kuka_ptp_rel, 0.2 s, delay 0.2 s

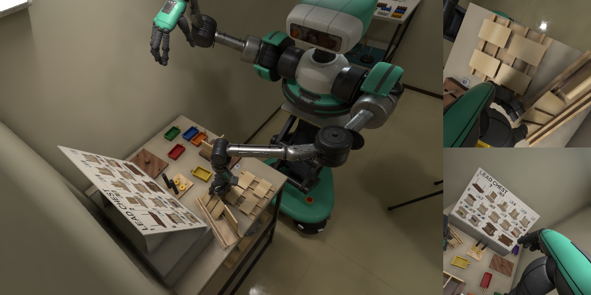R joints 132 50 -60 84 -97 115 -148, 472 -282 1299, 0 0 -100, 100 0 0, 96, tips 15 -12 123, 21 106 124, 4 106 125, -13 107 122, -28 104 102. L joints 101 1 -96 59 92 -81 -144, 604 -76 860, 60 -27 -75, 71 -27 66, 10, tips 15 -30 124, 24 -55 125, 6 -55 124, -11 -42 56, -22 -42 51. Torso joints 191. Base. Camera 862 297 1672, -41 -48 -78, -67 74 -9

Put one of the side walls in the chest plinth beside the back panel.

L: PTP_REL {A1 -0.13, A2 -0.21, A3 -0.01, A4 -0.42, A5 -0.07, A6 0.06, A7 -0.20}
